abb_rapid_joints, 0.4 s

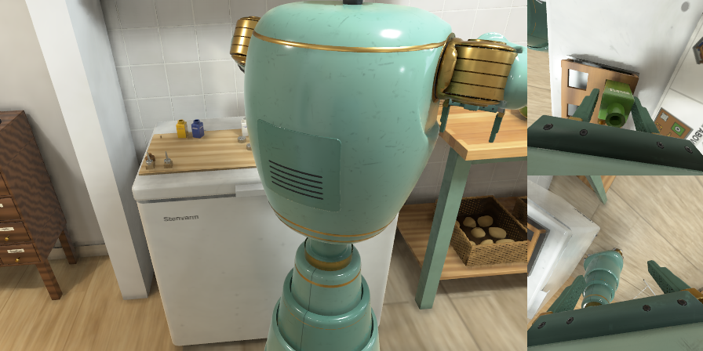R joints 77 54 -79 128 119 -115 112, 354 -210 199, 0 0 -100, 0 -100 0, 110. L joints 65 42 -82 101 98 -100 -140, 434 194 75, 0 -1 -100, 77 64 -1, 56. Torso joints 417. Base. Camera -722 -341 673, 68 51 -52, 58 -81 -4
T_ROB_R: MoveAbsJ [76.7,54.0,-78.8,128.5,118.9,-115.4,111.5], vmax, fine, tool0;
T_ROB_R: g_MoveTo 110.0;
T_ROB_L: MoveAbsJ [65.0,41.7,-82.0,101.4,97.7,-99.7,-139.8], vmax, fine, tool0;
T_ROB_L: g_MoveTo 55.7;
Set_torso [416.9];
Set_base [0.0,0.0,0.0];

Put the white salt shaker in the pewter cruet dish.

T_ROB_R: MoveAbsJ [76.8,53.9,-78.8,128.5,118.9,-115.4,111.6], vmax, fine, tool0;
T_ROB_L: MoveAbsJ [71.5,44.4,-81.6,106.6,106.3,-105.6,-134.8], vmax, fine, tool0;
T_ROB_L: g_MoveTo 44.7;
Set_base [0.0,-0.1,0.0];
